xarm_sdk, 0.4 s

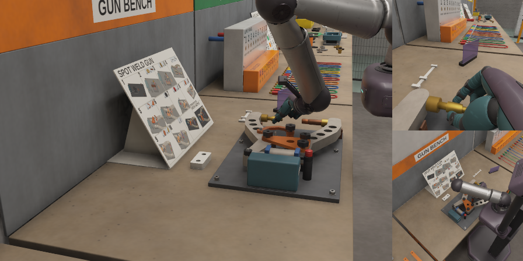R 403 -189 52, 62 -24 -75, -7 -96 26, 4, tips 15 34 124, 15 62 126, 6 45 63, -10 43 56, -22 42 51. Base. Camera 192 1223 487, 31 -89 -32, -95 -32 -1
arm.set_servo_cartesian([403.4, -188.9, 51.6, 160.8, -37.8, 8.1])
arm.set_gripper_position(38)
arm.move_thumb(15.0, 33.9, 124.3)
arm.move_index(15.3, 61.7, 125.5)
arm.move_middle(6.4, 44.8, 62.6)
arm.move_ring(-10.2, 43.1, 55.8)
arm.move_little(-21.8, 41.6, 51.1)
base.move(0.0, 0.0, 0.0)

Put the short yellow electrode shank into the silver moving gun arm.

arm.set_servo_cartesian([409.3, -188.8, 52.1, 160.8, -37.8, 8.2])
arm.set_gripper_position(0)
arm.move_thumb(16.2, 45.4, 120.7)
arm.move_index(17.4, 51.2, 122.4)
arm.move_middle(6.3, 44.3, 62.9)
arm.move_ring(-10.5, 42.6, 56.0)
arm.move_little(-21.4, 41.5, 51.1)
base.move(0.1, 0.0, 0.0)
